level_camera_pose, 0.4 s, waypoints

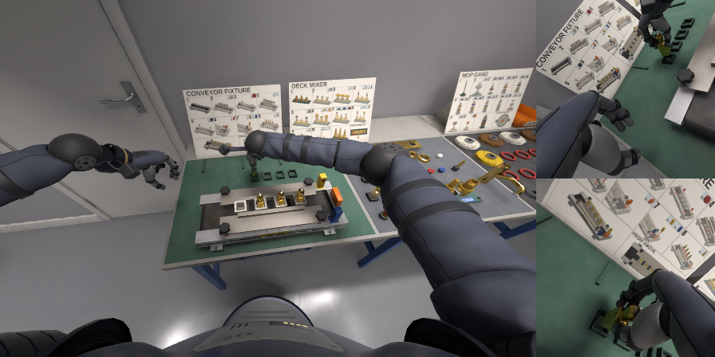R -59 518 500, 0 100 0, -15 0 99, 20, tips 15 28 125, 24 63 126, 7 63 125, -10 40 60, -21 39 54. L -310 428 349, 1 100 0, -42 0 -91, 30, tips 15 -24 124, 24 -69 126, 6 -69 126, -10 -40 66, -21 -39 59. Base. Head 0 50. Camera 602, 0 77 64, 100 0 0
R485629375500600500485500599020t500500500i500500500m500500500r500500500l500500500 L422607337501600500458500409030t500500500i500500500m500500500r500500500l500500500 B500500500 E500500

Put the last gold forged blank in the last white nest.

R483612360500600500485500599005t502522493i498488496m499489495r500501497l500501498 Ll499500500
